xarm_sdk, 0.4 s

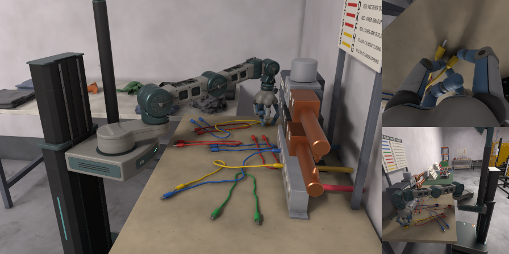R 534 512 24, -5 -3 -100, 45 -89 0, 5, tips 0 -11 159, 49 0 157, 0 13 157, 23 0 98. Base. Camera 758 -962 601, -35 86 -38, 93 36 -2
arm.set_servo_cartesian([533.9, 512.3, 23.7, 179.8, 3.4, 27.0])
arm.set_gripper_position(29)
arm.move_thumb(0.0, -11.2, 158.5)
arm.move_index(48.9, 0.0, 157.4)
arm.move_middle(0.0, 13.2, 157.1)
arm.move_ring(23.4, 0.0, 98.3)
base.move(0.0, 0.0, 0.0)

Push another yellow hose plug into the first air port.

arm.set_servo_cartesian([533.6, 511.4, 22.2, 179.8, 3.7, 27.0])
arm.set_gripper_position(0)
arm.move_thumb(0.0, -6.2, 155.5)
arm.move_index(49.4, 0.0, 157.7)
arm.move_middle(0.0, 9.2, 155.1)
arm.move_ring(23.5, 0.0, 99.0)
base.move(0.1, 0.0, 0.0)
